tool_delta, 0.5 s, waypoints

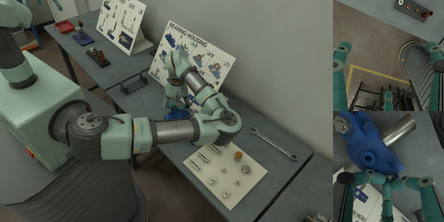R 41 709 651, 1 100 1, -90 0 45, 6, tips 0 -15 131, 2 11 128, -6 1 128. L -585 468 1066, 0 100 0, 100 0 4, 142, tips 0 82 147, 71 -41 147, -71 -41 147. Base. Camera 792, 0 75 67, 100 0 0

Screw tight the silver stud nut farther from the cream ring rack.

R504499477500501500522t500493501i518501505m489510503 L499500500 B500500500
